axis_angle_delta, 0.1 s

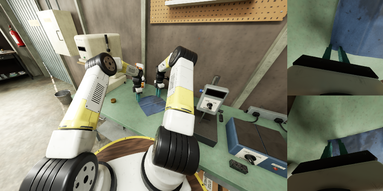R 690 -360 14, 0 0 -100, -99 -14 0, 25. L 666 -153 14, 0 0 -100, -99 -14 0, 26. Camera -49 -23 569, 79 -20 -57, -25 -97 0

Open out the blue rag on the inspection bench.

right position: -0.1 0.0 -0.2; rotation: -0.30 0.82 -0.49 0.2
left position: 0.0 0.0 -0.2; rotation: 0.67 0.74 0.01 0.1
